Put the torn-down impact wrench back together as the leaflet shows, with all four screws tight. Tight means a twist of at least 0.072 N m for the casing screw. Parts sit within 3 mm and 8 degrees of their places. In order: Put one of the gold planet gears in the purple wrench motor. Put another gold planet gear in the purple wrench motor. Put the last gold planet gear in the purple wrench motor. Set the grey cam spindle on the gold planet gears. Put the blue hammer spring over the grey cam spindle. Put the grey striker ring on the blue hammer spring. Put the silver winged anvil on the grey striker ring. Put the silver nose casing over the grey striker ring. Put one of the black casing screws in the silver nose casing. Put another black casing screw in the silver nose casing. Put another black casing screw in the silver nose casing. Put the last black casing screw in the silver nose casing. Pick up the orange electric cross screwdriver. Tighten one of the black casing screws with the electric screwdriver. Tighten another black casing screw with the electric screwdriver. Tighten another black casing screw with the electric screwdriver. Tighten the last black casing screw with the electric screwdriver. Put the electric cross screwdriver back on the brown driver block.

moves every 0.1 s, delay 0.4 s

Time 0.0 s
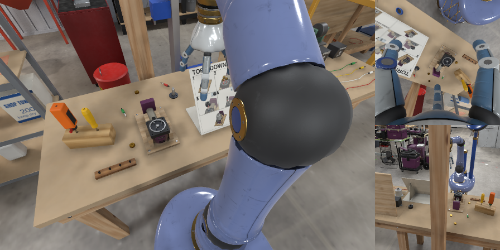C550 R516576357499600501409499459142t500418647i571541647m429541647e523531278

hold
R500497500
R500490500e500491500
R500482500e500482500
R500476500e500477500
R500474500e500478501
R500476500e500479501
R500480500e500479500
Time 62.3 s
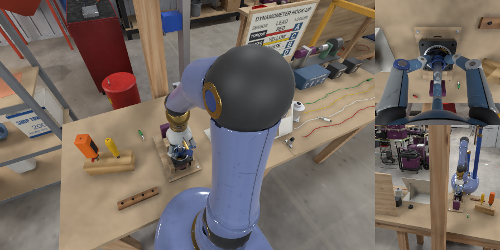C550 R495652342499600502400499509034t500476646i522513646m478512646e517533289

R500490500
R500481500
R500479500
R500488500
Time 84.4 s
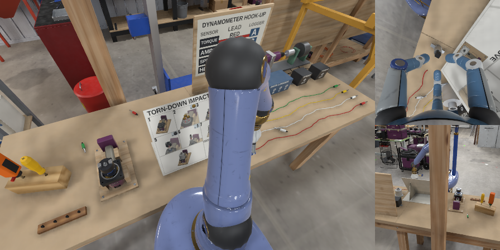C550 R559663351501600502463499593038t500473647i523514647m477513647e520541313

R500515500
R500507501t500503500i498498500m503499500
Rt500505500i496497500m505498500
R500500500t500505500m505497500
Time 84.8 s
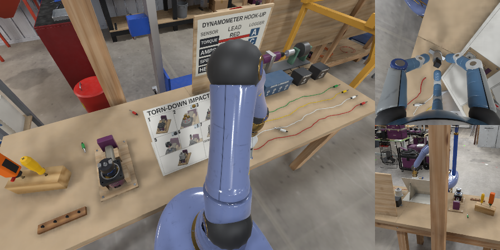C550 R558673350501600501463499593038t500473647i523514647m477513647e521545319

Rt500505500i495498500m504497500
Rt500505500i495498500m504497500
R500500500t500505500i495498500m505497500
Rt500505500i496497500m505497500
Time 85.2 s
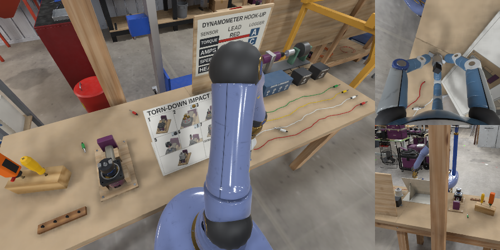C550 R559676350501600502463499593032t500476647i521512647m479512647e522547322

Rt500499500i496497500m505497500
Rt500499500i500499500m505497500
Rt500506498i493496497m506497497
Rt500515494i483490490m516491490
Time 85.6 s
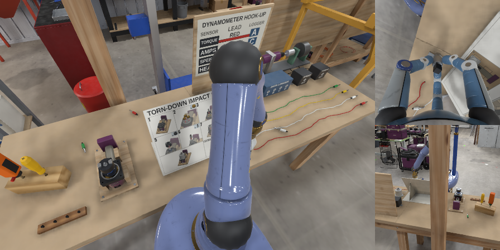C550 R559676350501600502463499593021t500482647i516510647m484509647e523547322

R500497500t500521490i476487484m523487484
R499492500t500516492i480489488m518489488
R499481500m518490488
R500474500
R500480500t500516492i480487487m519489487
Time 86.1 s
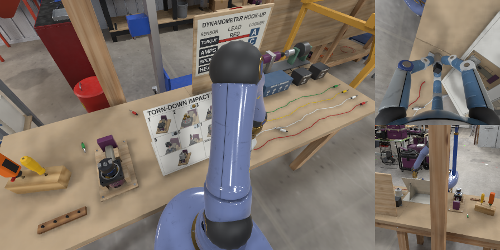C550 R559676350501600502463499593016t500483647i515509647m487507647e523547322

Rt500518490i478486485m522488485
Rt500520489i476485483m524487483
Rt500521488i474484481m525486482
hold
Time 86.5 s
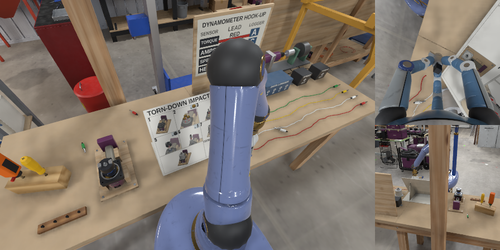C550 R558668351501600502463498593015t500484646i514509646m487507646e521544317

hold
hold
hold
hold
R489492497
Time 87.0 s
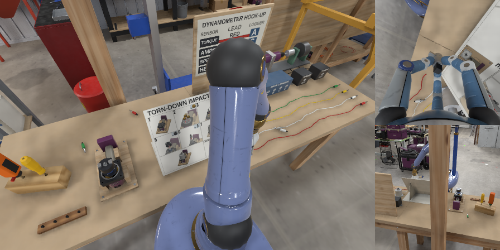C550 R558667350501600502463499593015t500484646i514509646m488507646e521543316

R476483494
R462474491500499500500e482483464
R454470490e486482454
R448466489499499500500e500481445
R446464487499499500500
R445463487500498500500
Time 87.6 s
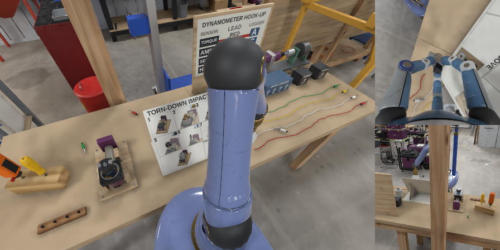C550 R554664349501600502463499593015t500484646i514509646m488507646e518540311

R445463487
R446463488499498501500
R447463488499498501500m525487482
R446464489499498501500
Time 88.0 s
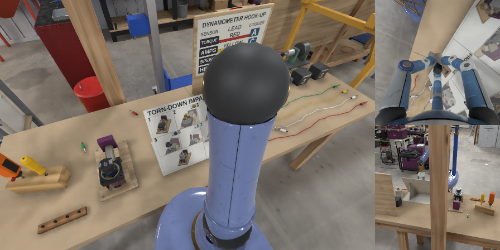C550 R533651345502600502461499592015t500484646i514509646m488507646e518533289

R444465490499498501500
R440474489499498501500
R436485487499498501500
R435495486499498501500
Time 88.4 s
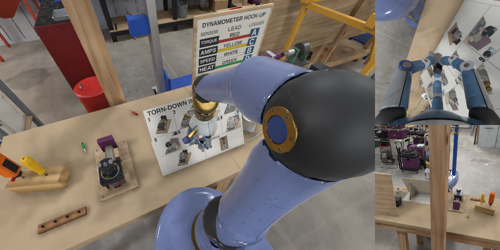C550 R510635339502600502459499591015t500484646i514509646m488507646e532532275

R434500485500498501500
R435503485500498501500
R435504486500498501500m525488483
R435505487499498501500
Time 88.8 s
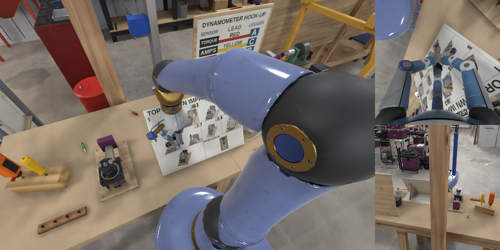C550 R486624334502600502456499590015t500484646i514509646m488507646e529531275

R435506487
R440506487500498501500
R448506488
R460506491500499502500e471510501
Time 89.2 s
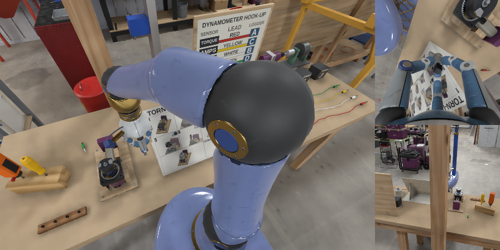C550 R459625328502600502454499589015t500484646i514509646m488507646e514532280

R470507494
R483510497
R494512499
R500508500
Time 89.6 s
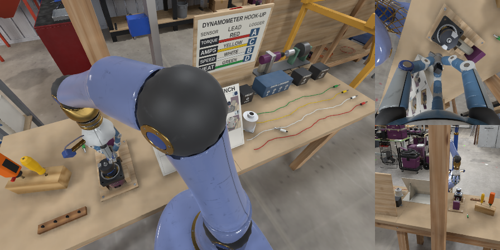C550 R435628323503600502452500588015t500484646i514509646m488507646e498536284

hold
hold
hold
hold
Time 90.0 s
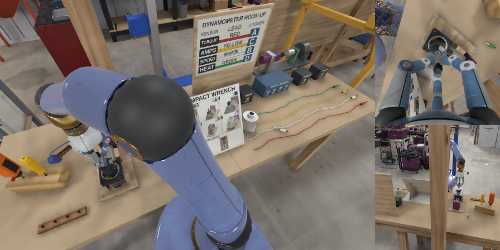C550 R427632321502600502452499588015t500484646i514509646m488507646e490539284

R500501501500499500500
R501502501500498500500
R501504501
R501505500i475484482m525489483
R500506500
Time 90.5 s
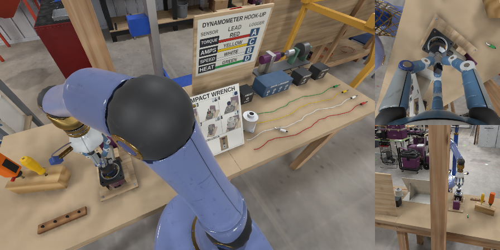C550 R427633321501600502452499588015t500484646i514509646m488507646e490539284

R500505500
R500505500
R501506500
R501506501
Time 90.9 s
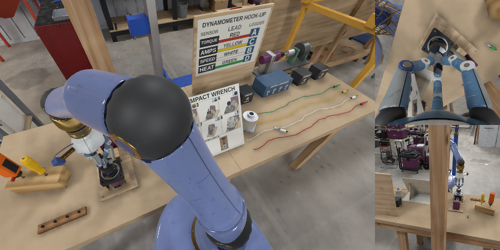C550 R427635322501600502450499587015t500484646i514509646m488508646e490539284

hold
R500499500
hold
R500500500
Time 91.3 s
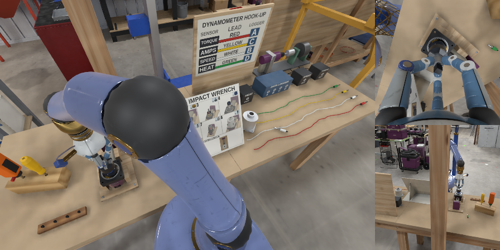C550 R427637321501600502450499587015t500485646i514509646m488508646e489539285

hold
hold
hold
Rt500514493i482490490m517493491
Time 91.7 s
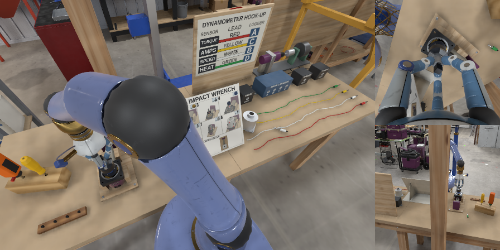C550 R427637321501600502450499587015t500485646i514509646m488508646e489539285

R500501501t500503498i495497498m504498498
Rt500499500i501500500m499500500
Rt500499500i501500500m499501500
Rt500499500i501501500m499501500
Rt500498500i502501500m498501500
R500500500t500493500i506503500m493504500
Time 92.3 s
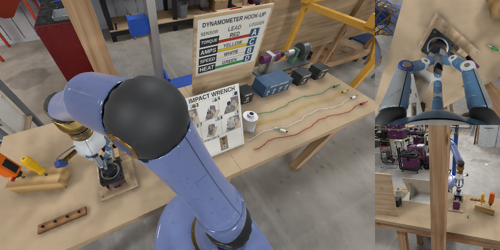C550 R427637322501600502450499587018t500483646i515509647m487508646e489539285

Rt500492500m493504500
Rt500495500i504502500m494503500
hold
R500499500
R500496500
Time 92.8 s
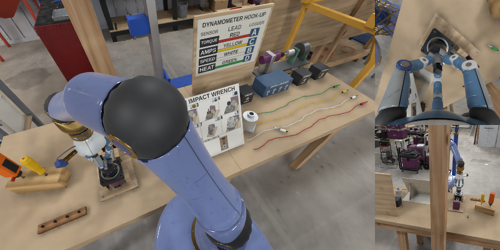C550 R427637322501600502450499587024t500480646i518511647m484510646e489539285

R500491500
R501483500
R501479500
R500486501
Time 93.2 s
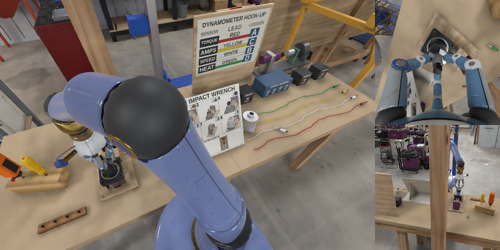C550 R427637322501600502450499587034t500474646i522513647m479512646e489539285

hold
hold
hold
R500485499
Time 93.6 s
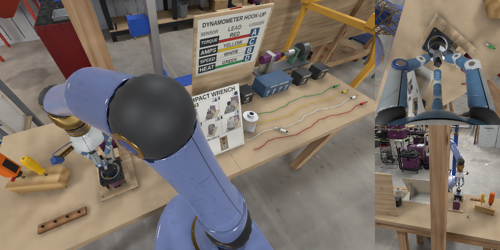C550 R427631322501600502450499587034t500475646i522513647m479513646e491538284

R499469500500498500500t500497500i502501500m497501500
R499455500500497500500t500492500i507504500m492504500
R503448503500496500500t500487500i512507500m488507500
R521454511500494499500t500483500i515509500m485509500
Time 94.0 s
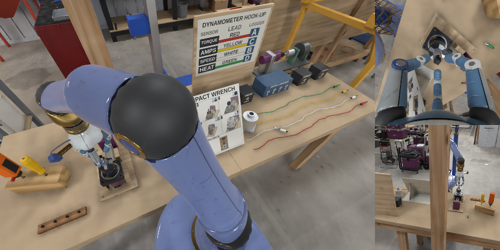C550 R427630322501600502450499587034t500475646i522513647m479513646e491538284

R541467520500493499500t500482500i516509500m484510500
R555483527500493500500t500483500i516509500m484509500
R561494531500492500500
R562499532500492499500t500494500
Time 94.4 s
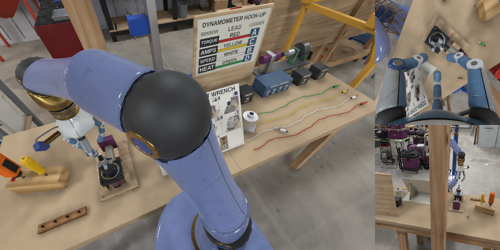C550 R427613322501600502447499585048t500467647i527516647m472516647e496536283

R563499532500492499500
R563500531500492499500m499501500
R563501530500491499500
R562501530500491498500
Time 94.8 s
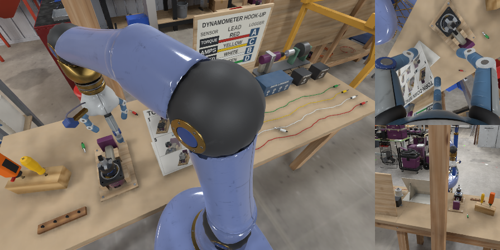C550 R448604332500600502438498579089t500447647i545526647m455526647e509533282

R563501531500491499500
R562500531500490499500
R562498531500490499500
R563498531501490499500
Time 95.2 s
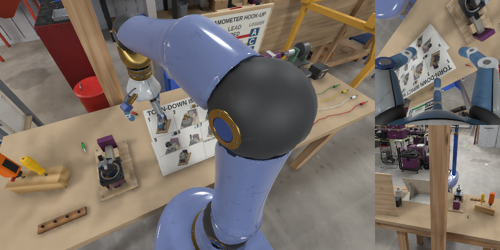C550 R474604345499600502429498570094t500445647i548528647m453527647e518532281

R563499531501491499500
R564501531501491499500
R563502531500490499500e487508533
R562502533500490498500
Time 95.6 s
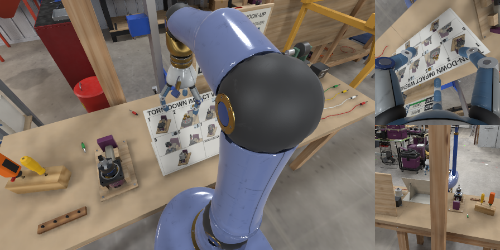C550 R500603358499600501420499560094t500445647i548528647m453528647e520532283

R561501535501490498500
R563501535501491499500
R564501533501491499500
R564502533501491499500
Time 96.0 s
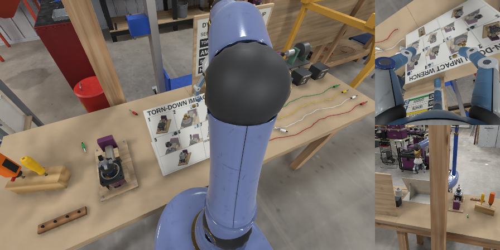C550 R527603371499600501412498548094t500445647i548528647m453528647e516534294

R564503533501491499500
R563506533501491500500
R558514530501491500500
R540537520501492500500e525530523
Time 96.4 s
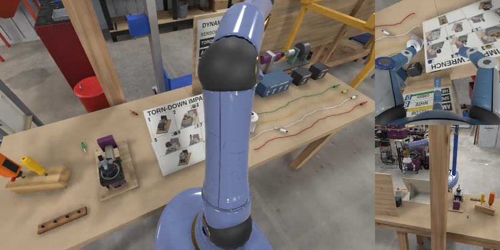C550 R553603386499600501406499535094t500445647i548528647m452528647e518542314

R519559509502493500500e501513511
R504570503502493499500
R500569500501494499500
R500564499500495499500
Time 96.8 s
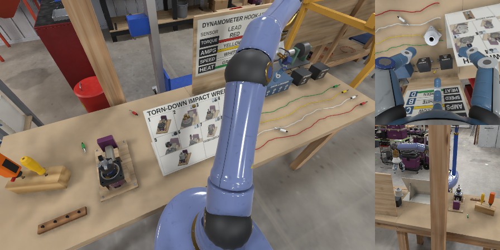C550 R578606399499600501403499523094t500445647i548528647m452528647e535558333

R500556498500496499500
R499543499
R499531499501499500500
R500517500
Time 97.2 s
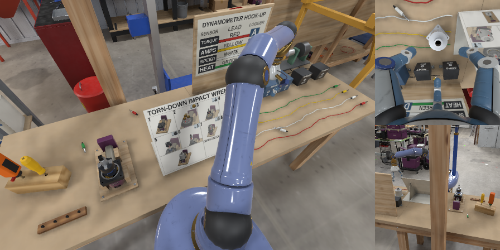C550 R583632402499600501401498513094t500445647i548528647m452528647e535562338

hold
hold
hold
R499506498
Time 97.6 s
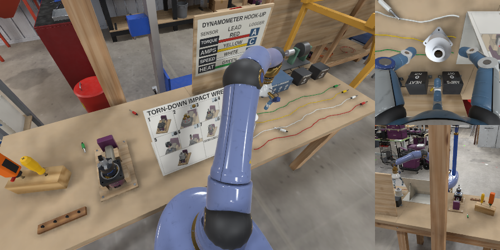C550 R583651402499600501400499509094t500445647i548528647m452528647e534566340

R498512497e495503503
R498517498
R499521499
R500522500
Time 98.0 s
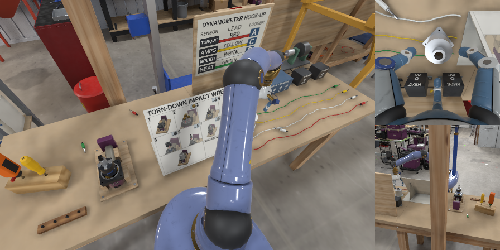C550 R583652402499600502400499509094t500445647i548528647m452528647e534566341

R500522500
R500522500
R500521500
R500515500
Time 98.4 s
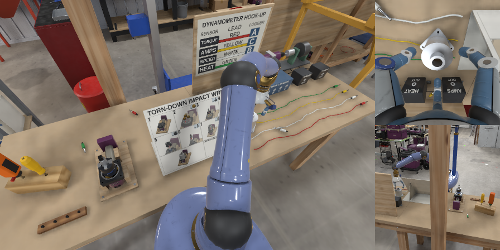C550 R582660401499600502400499509094t500445647i548528647m452528647e533568342

R500507499t500503500i499499500m502499500
R500502499t500505500i497498500m504497500
hold
Rt500504500i496498500m504497500
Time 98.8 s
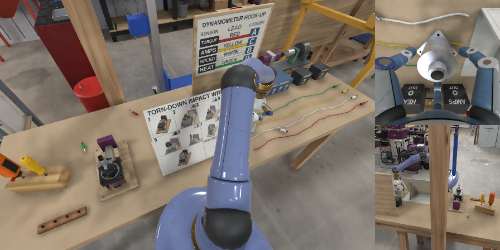C550 R582669401499600502400499509094t500445647i548528647m452528647e534572345

Rt500504500i496498500m504498500
Rt500504500m504498500
Rt500505500i496498500m504498500
Rt500505500i496498500m504498500
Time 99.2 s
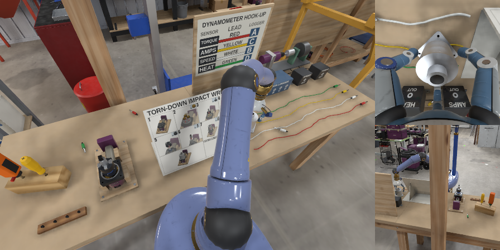C550 R582671401499600502400499509087t500449647i545526647m456525647e534573345

Rt500505500i496498500m504498500
Rt500500499i496497500m504498500
Rt500499500i495497500m501500500
hold
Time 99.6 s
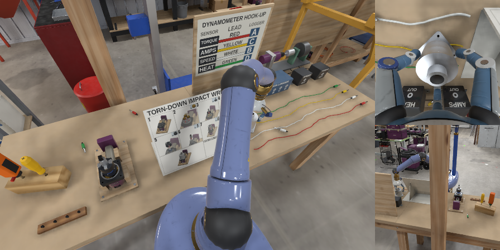C550 R582671401499600502400499509077t500454647i541524647m460523647e534572345

Rt500506500i494497499m507496499
Rt500517496i480489494m521488494
Rt500527492i468482486m533481487
Rt500529491i465480484m535479485
hold
Rm534479485
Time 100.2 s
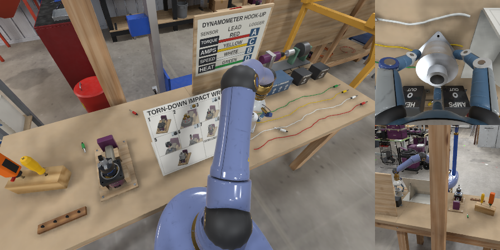C550 R582671401499600502400499509070t500456647i537521647m463522647e534572345

hold
R500496500
R500491500
R500480500
R500473500
R500479500
hold
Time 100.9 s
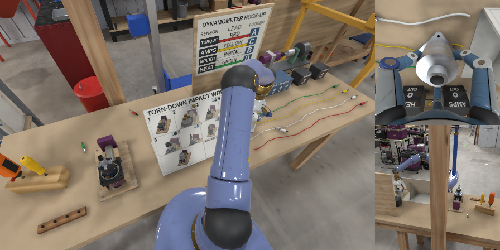C550 R582670401499600502400499509068t500458646i536521646m464522646e534572345

hold
R500499500
R501497499
R502487494
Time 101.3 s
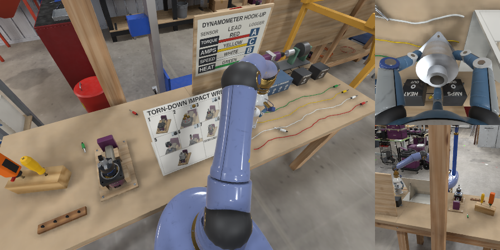C550 R582662401499600502400499509068t500458646i536521646m464522646e534569343

R503474488500501500500
R504458481500503499500e493476483
R506449476500504500500e492472478
R506442472500504500500
